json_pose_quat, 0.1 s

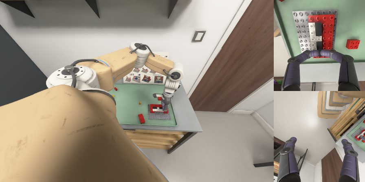R 283 -200 419, 0 0 -100, 0 100 0, 126, tips 0 -74 146, 0 74 147. L 419 285 54, 0 0 -100, 57 82 0, 2, tips 0 11 129, 0 -8 130. Base. Head 58 46. Camera 62 69 614, 37 59 -72, 84 -54 0
{"right": {"position": [0.283, -0.200, 0.419], "rotation": [0.002, 0.000, -1.000, 0.000], "gripper": 0.126, "thumb": [0.000, -0.074, 0.146], "index": [0.000, 0.074, 0.147]}, "left": {"position": [0.419, 0.285, 0.054], "rotation": [0.000, -0.299, -0.954, -0.002], "gripper": 0.002, "thumb": [0.000, 0.011, 0.129], "index": [0.000, -0.008, 0.130]}, "base": [0.000, 0.000, 0.000], "head": [1.006, 0.800]}

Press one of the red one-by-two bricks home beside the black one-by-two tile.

{"right": {"position": [0.282, -0.200, 0.420]}, "left": {"position": [0.419, 0.284, 0.075], "gripper": 0.007, "thumb": [0.000, 0.012, 0.130], "index": [0.000, -0.012, 0.130]}}
